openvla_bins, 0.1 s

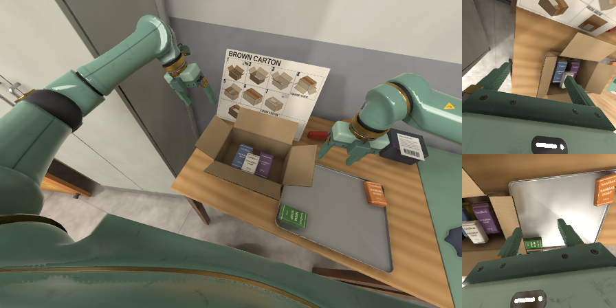R 312 11 478, 0 55 84, 97 22 -14, 72. L -110 -187 565, 37 52 77, 85 14 -50, 110. Base. Camera 582, 0 -56 -83

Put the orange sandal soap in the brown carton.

146 134 131 128 127 127 167 128 128 128 128 128 128 255 128 128 128
